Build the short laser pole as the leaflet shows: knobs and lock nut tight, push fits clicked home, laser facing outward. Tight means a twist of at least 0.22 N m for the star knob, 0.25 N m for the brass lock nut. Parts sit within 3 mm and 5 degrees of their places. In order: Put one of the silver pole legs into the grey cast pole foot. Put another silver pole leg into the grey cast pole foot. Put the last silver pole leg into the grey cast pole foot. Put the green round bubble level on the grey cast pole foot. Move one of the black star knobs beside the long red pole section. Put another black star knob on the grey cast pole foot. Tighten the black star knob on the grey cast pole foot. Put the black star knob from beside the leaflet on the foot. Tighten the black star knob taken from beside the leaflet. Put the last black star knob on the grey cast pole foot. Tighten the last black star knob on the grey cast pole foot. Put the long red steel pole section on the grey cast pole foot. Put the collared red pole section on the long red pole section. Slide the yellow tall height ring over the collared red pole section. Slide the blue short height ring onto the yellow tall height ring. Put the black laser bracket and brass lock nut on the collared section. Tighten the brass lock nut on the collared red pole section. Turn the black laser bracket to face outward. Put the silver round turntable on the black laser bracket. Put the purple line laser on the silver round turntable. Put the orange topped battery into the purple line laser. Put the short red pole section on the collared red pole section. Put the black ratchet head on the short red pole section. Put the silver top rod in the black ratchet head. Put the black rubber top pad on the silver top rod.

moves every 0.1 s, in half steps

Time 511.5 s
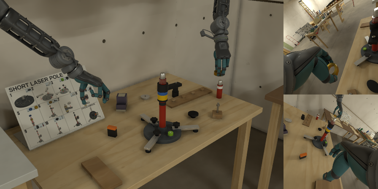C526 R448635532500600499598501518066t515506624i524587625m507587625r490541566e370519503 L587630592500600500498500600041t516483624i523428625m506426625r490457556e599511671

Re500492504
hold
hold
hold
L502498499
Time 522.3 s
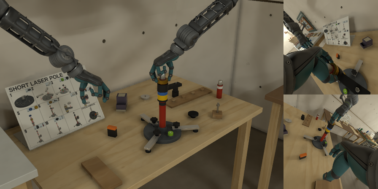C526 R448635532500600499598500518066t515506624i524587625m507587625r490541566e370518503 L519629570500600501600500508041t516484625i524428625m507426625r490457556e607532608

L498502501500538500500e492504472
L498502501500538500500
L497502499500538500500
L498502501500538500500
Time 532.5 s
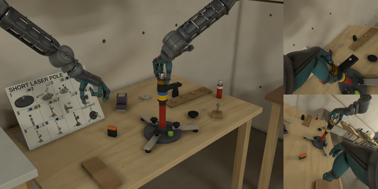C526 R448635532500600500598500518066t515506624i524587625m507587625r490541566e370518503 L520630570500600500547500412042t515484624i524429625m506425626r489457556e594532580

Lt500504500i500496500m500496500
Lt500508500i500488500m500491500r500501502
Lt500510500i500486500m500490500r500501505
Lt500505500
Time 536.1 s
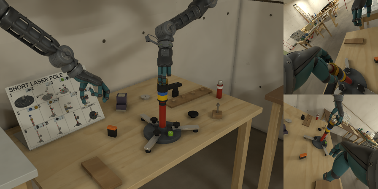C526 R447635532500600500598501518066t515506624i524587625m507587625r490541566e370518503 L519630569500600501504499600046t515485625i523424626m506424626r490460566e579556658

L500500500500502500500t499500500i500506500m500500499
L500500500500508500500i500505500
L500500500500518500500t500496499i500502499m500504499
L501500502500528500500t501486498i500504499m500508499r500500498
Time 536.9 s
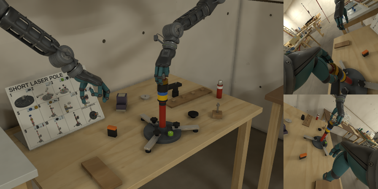C526 R447635532500600500598500518066t515506624i524587625m507587625r490541566e370518503 L519630569500600500543500590041t516483624i524428625m506426625r490460562e589551652

L500500500501540502500r500500497
L500500500501540502500r500499497
L500500500500540500500
L500500500500540500500r500499498
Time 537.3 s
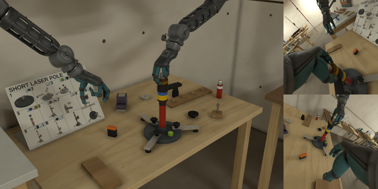C526 R448635532500600500598500518066t515506624i524587625m507587625r490541566e370518503 L519630569500600500568500574041t516484624i524428625m506427625r490459558e596547644

L500500500501542502500
L500500500501542502500r500499498
L498500501500540500500
L498500501500540500500e525472430
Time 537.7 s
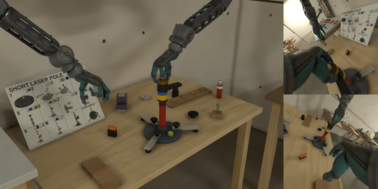C526 R448635532500600500598500518066t515506624i524587625m507587625r490541566e370518503 L519630570500600500587500550041t516484624i524429625m506427625r490458556e602542633

L500500500503542501500e522470422
L500502500503542501500e516472424
L498502501500542500500e511474427
L498500501500540500500
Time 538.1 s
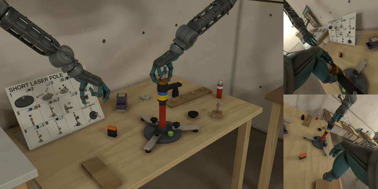C526 R448635532500600500598500518066t515506624i524587625m507587625r490541566e370518504 L519630570500600500598500521041t516484624i524429625m506427625r490458556e606536617

L498500501501540502500
L500502500503542501500
L499502498502542499500
L498500501500540500500t499479496r500499499
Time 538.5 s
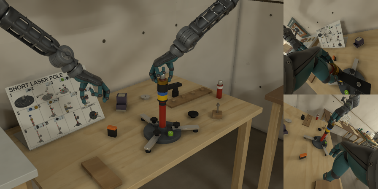C526 R448635532500600500598501518066t515506624i524587625m507587625r490541566e370518504 L519630570500600500599500490041t517484624i524429625m506427625r490458556e606532604

L498500501500540500500
L500500500500542500500
L500500500500542500500
L500500500500540500500
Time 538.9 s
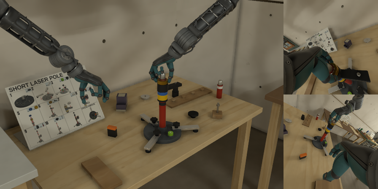C526 R448635532500600500598501518066t515506624i524587625m507587625r490541566e370518503 L519630570500600500592500460041t516484624i524429625m506427625r490457555e603532596

L500500500500540500500
L500500500500540500500
L500500500502540499500e481498458
L499500498502540499500e477498455
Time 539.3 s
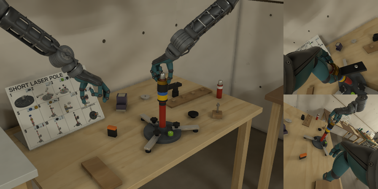C526 R448635532500600500598501518066t515506624i524587625m507587625r490541566e370518503 L520630570500600500576500434041t516484624i524429625m506427625r490457555e600532588

L497500499501542502500e477500460
L497500499500540500500e477500463
L497500499500538500500t498479496i499508499e478500464
L497500499500532500500
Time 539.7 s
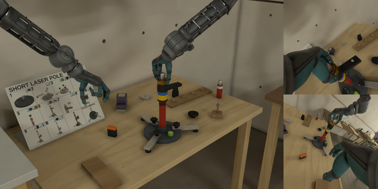C526 R448635532500600500598500518066t515506624i524587625m507587625r490541566e370518503 L520630570500600500553500415041t516484624i524429625m507427625r490457555e595531580

L498500501500524500500
L497500499500512500500
hold
L496500500500500500500
hold
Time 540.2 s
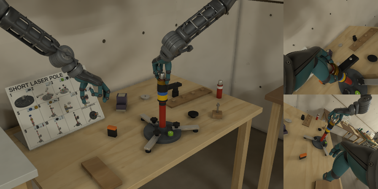C526 R448635532500600500598500518066t515506624i524587625m507587625r490541566e370518503 L520630570500600500546500411042t516484624i524429625m507427625r490457555e593531577

Lt498484497i499506498m500508497
Lt499494499i500502499m500503499
Lt500501500i500499500m500499500
Lt500503500i500497500m500497500
L498500501t500504500i500495500m500495500
Lt499511500i500484500m500487500r500502504
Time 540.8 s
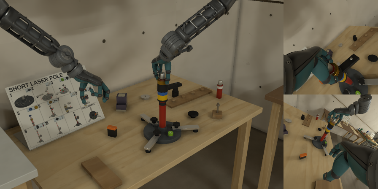C526 R447635532500600500598501518066t515506624i524587625m507587625r490541566e370518503 L519630570500600500546500411050t517488624i524424625m507422625r490457555e593532577

Lt498509500i500488500m500490500r500503506
Lt499503500r500503507
L500500500500498500500t499498500r500501506
L500500500500482500500r500500504
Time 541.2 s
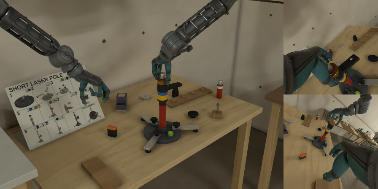C526 R447635532500600500598501518066t515506624i524587625m507587625r490541566e370518503 L519630570500600500548500412065t515494624i524413625m507414625r490460564e593532578

L500502500500462500500r500499503
L501502502500440500500e533500553
L500500500500422500500r500500501e541498569
L500500500500414500500e541498578
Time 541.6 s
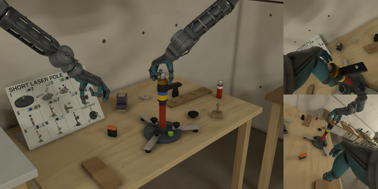C526 R448635532500600500598500518066t515506624i524587625m507587625r490541566e370518503 L519630570501600501584500446064t515493625i524413625m507414625r490460566e600532588

L500502500500414500500e535498579
L500500500498414501500e528498579
L500500500498414501500e522504585
L497500499500416500500e511522601
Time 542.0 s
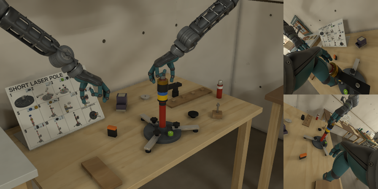C526 R448635532500600500598500518066t515506624i524587625m507587625r490541566e370518503 L519630570500600501600500508064t515493625i524413625m507414625r490460566e606532606

L494498499500418500500e495542621
L496500498499422498500
L499500498499424498500
L502500499499424498500
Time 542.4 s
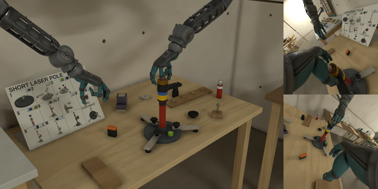C526 R447635532500600500598501518066t515506624i524587625m507587625r490541566e370518503 L518630570500600502579499562064t515493625i524413625m507414625r490460566e602542632

L502502499499422498500
L503502498498418497500
L503502498498416497500
L502500499498422497500
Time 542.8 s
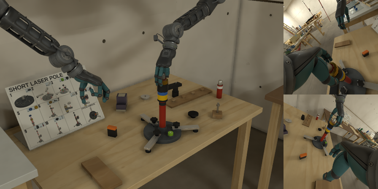C526 R447635532499600500598501518066t515506624i524587625m507587625r490541566e370518503 L519630570499600502529499596064t515493625i524413625m507414625r490460566e589551652

L501500497499438498500e445530537
L501500497497458499500e467520518
Le484510508
L500500500499496498500
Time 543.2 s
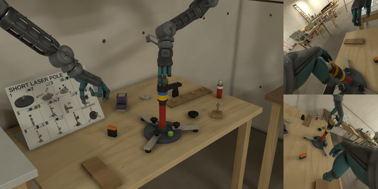C526 R447635532500600500598501518066t515506624i524587625m507587625r490541566e370518503 L519630569499600500505500600064t515493625i524413625m507414625r490460566e581555658

hold
hold
Lt500495500i500505500m500505500
hold
Li500505500m500505500
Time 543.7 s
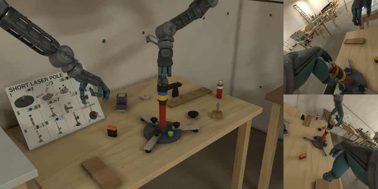C526 R447635532500600500598501518066t515506624i524587625m507587625r490541566e370518503 L519630569500600500505500600057t515489625i524417625m507417625r490460566e581555658

Lt500496500i500505500m500505500
Lt500496500i500505500m500505500
Lt500496500i500505500m500505500
Lt500496500i500505500m500505500
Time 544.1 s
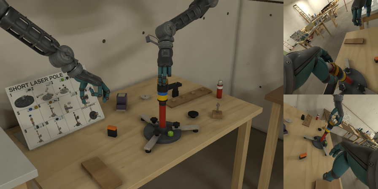C526 R447635532500600500598501518066t515506624i524587625m507587625r490541566e370518503 L519630569500600500505500600047t515485625i524423625m507423625r490460566e581555658

Lt500496500i500505500m500505500
L500500500500502500500t500501500i500505500m499500500
L501500502500510500500t500497499i500501500m500502499
L501500502502520499500t500488498i499504499m500506498r500500498
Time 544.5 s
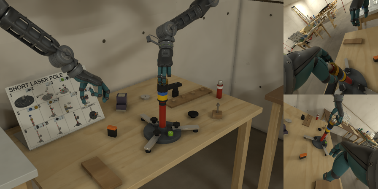C526 R447635532500600500598501518066t515506624i524587625m507587625r490541566e370518503 L519630569500600500510500600044t516484624i524426626m506424625r490460566e581555657

L501500502500528500500t501480496i499507498m500510497r500500497
L498500501500534500500t500480496i499510498m500511497r500500497
L498498501500536500500t500479496i499511498m500511497r500500497
L500498500501538502500t500480496r500500497
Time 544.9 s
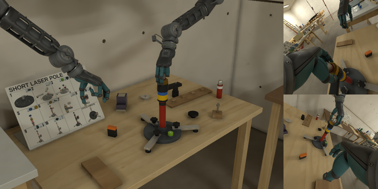C526 R448635532500600500598500518066t515506624i524587625m507587625r490541566e370518503 L519630569501600500535500594042t515483624i524427625m506425625r490460562e587552654

L500498500501538502500r500500497
L500498500500536500500r500500497
L500500500500536500500
L500500500501536502500r500499497
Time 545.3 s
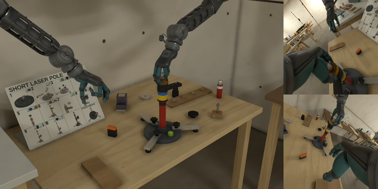C526 R448635532500600500598500518066t515506624i524587625m507587625r490541566e370518503 L519630569500600500559500581042t515483624i524427625m507425625r490460559e594548647

L498500501501536502500
L498500501500536500500
L498500501500536500500r500499499
L498500501501536502500e530476442
